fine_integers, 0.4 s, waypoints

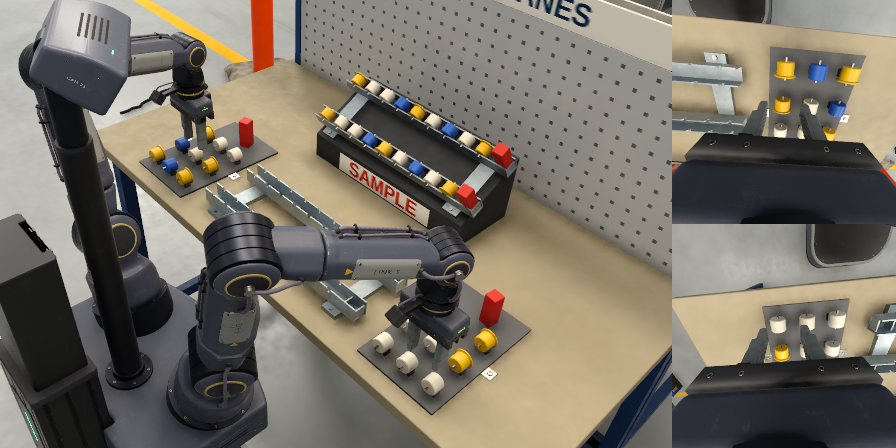R 320 -427 119, 0 0 -100, -1 100 0, 46. L 374 360 121, 0 0 -100, -1 100 0, 46. Base. Camera -319 -851 1025, 53 55 -65, 74 -67 4
31959,-42658,11910,81,-31369,-19,4637,37436,36029,12079,84,-31402,57,4637,0,0,0

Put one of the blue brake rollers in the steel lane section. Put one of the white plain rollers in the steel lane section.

34053,-44007,6402,142,-31387,7,4637,33155,42034,6523,104,-31385,1,4637,1,11,-3
